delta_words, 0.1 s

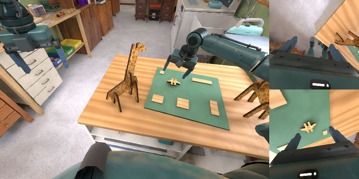R 211 390 509, -13 96 24, -91 -21 35, 98. L -299 237 341, 0 100 0, 97 0 26, 110. Base. Camera 1332, 0 72 70, 100 0 0

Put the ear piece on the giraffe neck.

R right 12 down 25 away 9 tipnear 6 ccw 2 tipright 6 L right 0 B500500500
